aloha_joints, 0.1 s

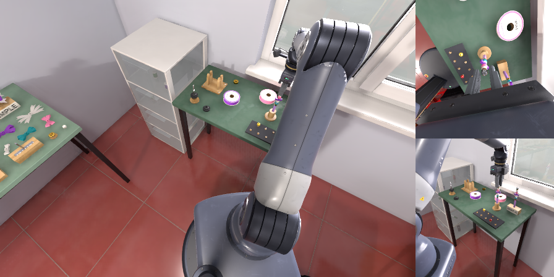R joints 26 51 59 0 69 104, 576 -247 181, 1 0 -100, 77 -64 0, 22. Torso joints 463. Base. Camera 10 145 755, 53 -6 -85, -11 -99 0
[0.449, 0.894, 1.031, 0.005, 1.212, 1.812, 0.20, 0.463, 0.000, 0.000, 0.000]

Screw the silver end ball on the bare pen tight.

[0.448, 0.895, 1.028, 0.002, 1.214, 1.322, 0.20, 0.463, 0.000, 0.000, 0.000]
